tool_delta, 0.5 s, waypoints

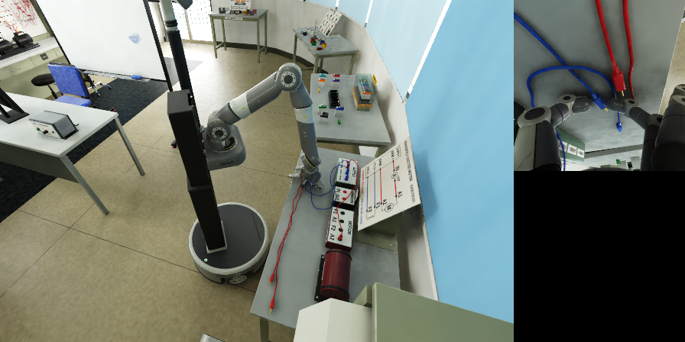R 288 1057 966, 17 94 29, -76 -7 65, 24, tips 0 -25 157, 30 124 158, 0 23 160, -30 124 157. Base. Camera 1062, -2 70 71, 100 3 0

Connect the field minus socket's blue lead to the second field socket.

R501502503499500500489t500504501i500501499m500493500r500500500 B500500500
